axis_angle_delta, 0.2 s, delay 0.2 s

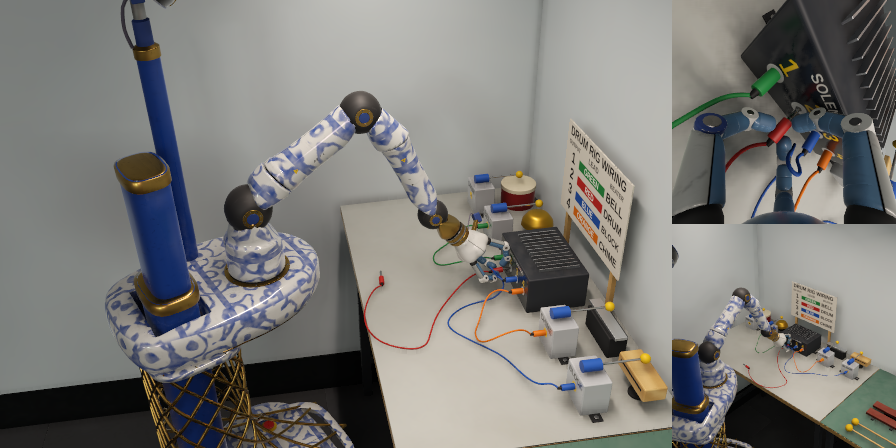R 625 -240 43, 60 -33 -73, -10 -93 34, 21, tips 0 -19 133, 16 9 132, -16 9 132. Base. Camera -485 -1413 1188, 41 75 -53, 86 -51 -6

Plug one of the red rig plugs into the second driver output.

position: 0.0 -0.1 -0.4; rotation: -0.44 -0.89 0.15 16.3; gripper: 2.8; thumb: 0.0 -0.3 0.0; index: 0.4 0.2 0.0; middle: -0.3 0.2 0.0
